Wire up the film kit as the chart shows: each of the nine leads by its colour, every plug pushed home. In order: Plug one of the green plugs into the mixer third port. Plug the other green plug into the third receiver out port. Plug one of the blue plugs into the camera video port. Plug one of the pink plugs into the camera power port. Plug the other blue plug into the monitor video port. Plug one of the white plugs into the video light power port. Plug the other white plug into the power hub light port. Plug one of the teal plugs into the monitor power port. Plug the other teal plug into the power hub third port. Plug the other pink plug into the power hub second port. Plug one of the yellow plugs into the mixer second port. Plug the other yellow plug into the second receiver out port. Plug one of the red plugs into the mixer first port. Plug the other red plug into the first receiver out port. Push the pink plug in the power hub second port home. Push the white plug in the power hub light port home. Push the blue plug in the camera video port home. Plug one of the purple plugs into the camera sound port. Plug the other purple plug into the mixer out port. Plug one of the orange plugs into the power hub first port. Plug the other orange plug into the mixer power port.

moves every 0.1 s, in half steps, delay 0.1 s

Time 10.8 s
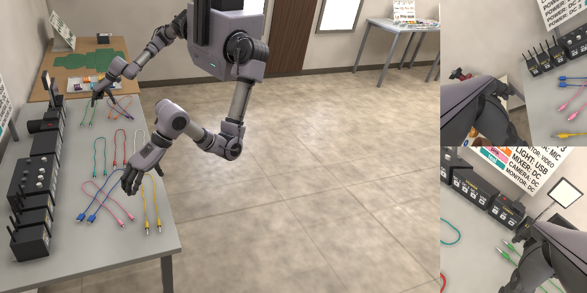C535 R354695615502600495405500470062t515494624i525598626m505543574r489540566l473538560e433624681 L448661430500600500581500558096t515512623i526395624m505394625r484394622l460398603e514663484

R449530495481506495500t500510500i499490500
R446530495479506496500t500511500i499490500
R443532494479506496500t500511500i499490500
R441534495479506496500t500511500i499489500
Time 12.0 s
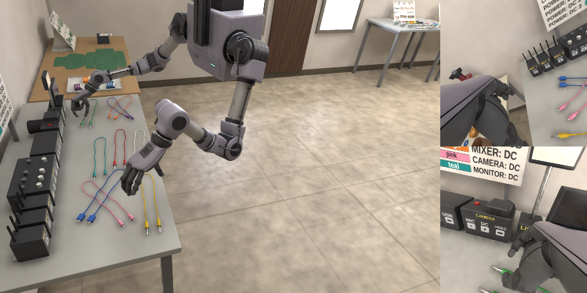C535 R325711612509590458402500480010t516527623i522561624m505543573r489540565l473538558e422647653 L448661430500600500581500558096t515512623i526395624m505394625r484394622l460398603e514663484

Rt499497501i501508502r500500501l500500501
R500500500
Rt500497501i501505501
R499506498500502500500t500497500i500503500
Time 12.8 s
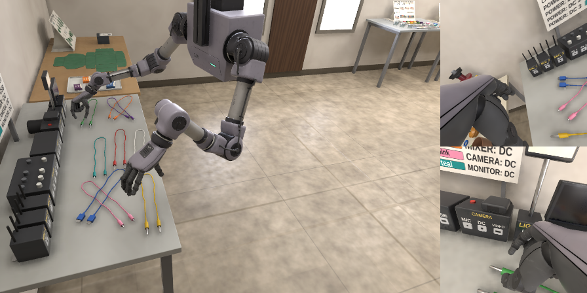C535 R324715612507589456401502487020t515522624i523571626m505543574r489540566l473537559e423649651 L448661430500600500581500558096t515512623i526395624m505394625r484394622l460398603e514663484

R499528503494518494500
R499526503495516496500
R499524503495514496500
R499518503496512498500
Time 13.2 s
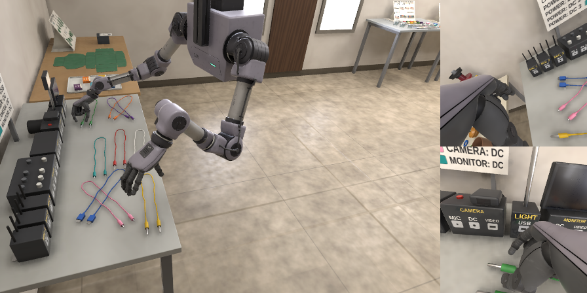C535 R324720612505587451400505499020t515522624i523571626m505543574r489540566l473537559e423652648 L448661430500600500581500558096t515512623i526395624m505394625r484394622l460398603e514663484

R498512501497508499500
R498506501499504498500
R498502501
hold
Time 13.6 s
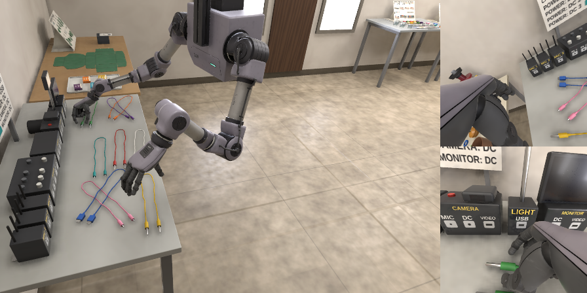C535 R324722612504586450400506503020t515522624i523571626m505543574r489540566l473537559e423652646 L448661430500600500581500558096t515512623i526395624m505394625r484394622l460398603e514663484

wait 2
R502502499
R503502498
R505504497
R503504498
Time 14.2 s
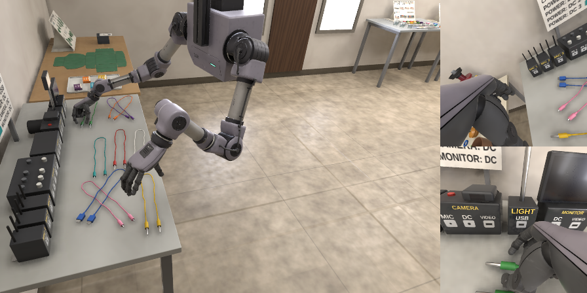C535 R324722612504587450400506503020t515522624i523571626m505543574r489540566l473537559e424653646 L448661430500600500581500558096t515512623i526395624m505394625r484394622l460398603e514663484

hold
R502500499
hold
R500502500
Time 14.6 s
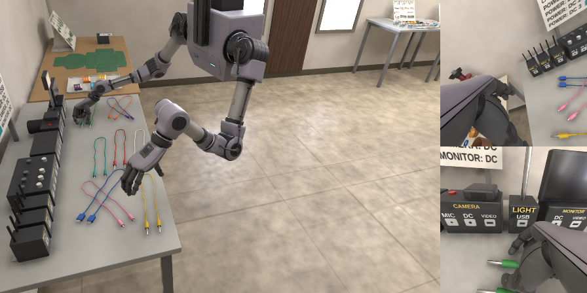C535 R325723612504587450400506503020t515522624i523571626m505543574r489540566l473537559e424653646 L448661430500600500581500558096t515512623i526395624m505394625r484394622l460398603e514663484

R498504501
hold
R500502500
hold
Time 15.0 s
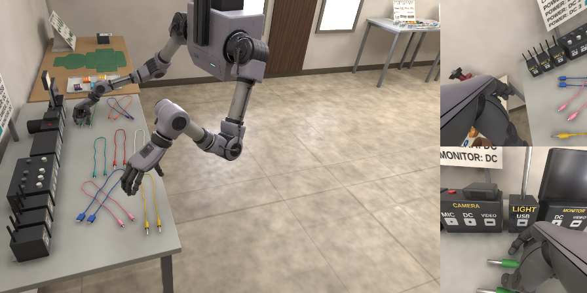C535 R325723612504587450400506502020t515521624i523571626m505543574r489540566l473537559e424653646 L448661430500600500581500558096t515512623i526395624m505394625r484394622l460398603e514663484

R502504499
hold
R500500500
R502500499
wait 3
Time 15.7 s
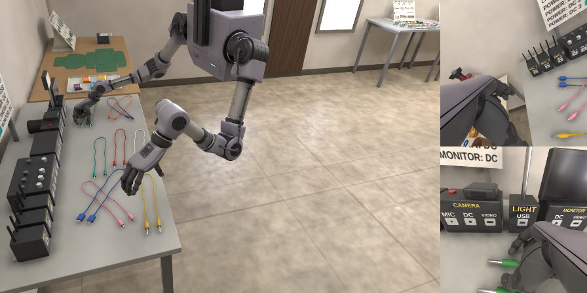C535 R325723612504586450400506503020t515522624i523571626m505543574r489540566l473537559e424653646 L448661430500600500581500558096t515512623i526395624m505394625r484394622l460398603e514663484

hold
R498500501t500502500i500498500
R499500503t500505500i500495500
Ri500495500
Rt499504500i499495500
Rt499504500i499495500
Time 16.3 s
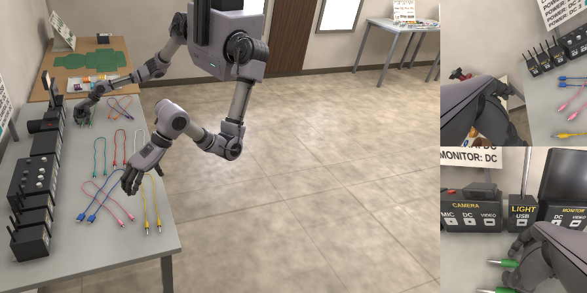C535 R325723612504586450400506503013t516526624i522566626m505543574r489540566l473537559e424653646 L448661430500600500581500558096t515512623i526395624m505394625r484394622l460398603e514663484

Rt499504500i499494500
R500500500t500504500i500494500
Rt500505500i500494500
Rt500505500i500494500
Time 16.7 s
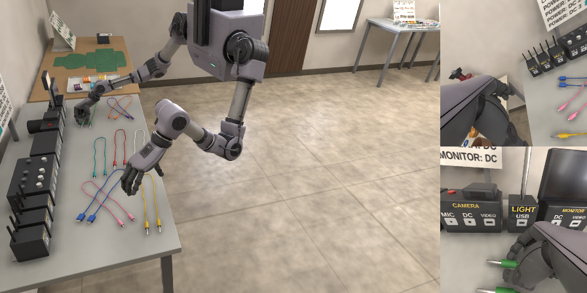C535 R325723612504587450400506503006t516530625i521559626m505543574r489540566l473538559e424653646 L448661430500600500581500558096t515512623i526395624m505394625r484394622l460398603e514663484

Rt499505500i499494500
Rt499506500
Rt501512496i499488495m500500499r500500499l500500499
Rt502524491i498477488m500500497r500500497l500500497
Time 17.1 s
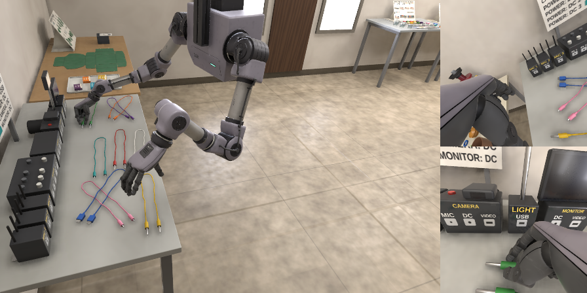C535 R324723612504586450400506503003t515532625i521556627m505543574r489540566l473538559e424653646 L447661430500600500581500558096t515512623i526395624m505394625r484394622l460398603e514663484

Rt504533485i498469481
R500500500t504530486i498472483m500500497r500500497
R500492500t506531485i498472483m500500497r500500497l500500498
R502480499m500500497l500500498
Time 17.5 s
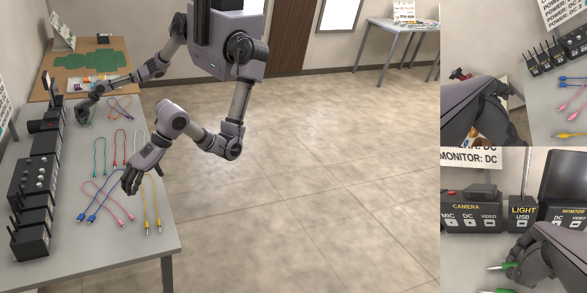C535 R325722612504587450400506503000t510535623i521552625m505543570r489540562l473538556e424653647 L448661429500600500581500558096t515512623i526395624m505394625r484394622l460398603e514664484

R502466499500502500500t510527489i498476486m500500497r500500497l500500498
R502458499500508500500t511518494i499483492m500500497l500501498
R507456491500516500500t511514496i499487494m500500497r500501497l500501498
R509458481500522500500t511518494i499483492m500500497r500501497l500501498
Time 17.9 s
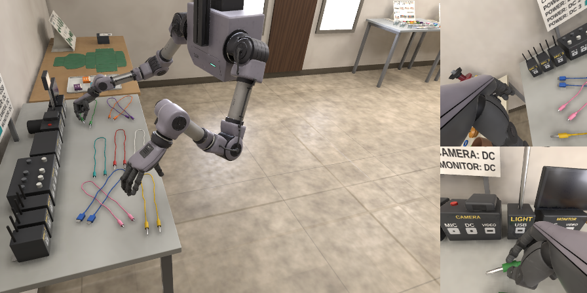C535 R325714612501587450401506509000t512534624i521553625m505544566r489540559l473538553e427651652 L447661430500600500581500558096t515512623i526395624m505394625r484394622l460398603e515663484

R514462469498526501500t508522491i498479489m500500497l500501498
R517468462498528501500t506526489i498476487m500501498r500501498
R516478465500528500500t506528488i498474485m500501498l500501499
R515486466500528500500t507531486i498471483m500501499r500502499l500501499
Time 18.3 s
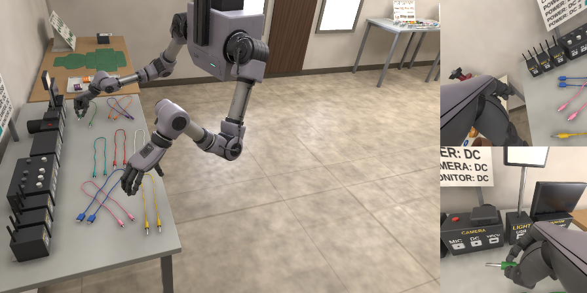C535 R328707606492587451404506526000t514534624i521553625m505544564r488542556l472539552e432654652 L448661430500600500581500558096t515512623i526395624m505394625r484394622l460398603e515663484

R514490469498526501500
R515492470498528501500
R516496472500528500500t507527488i498474485
R516496472500526500500t508529487i498473484
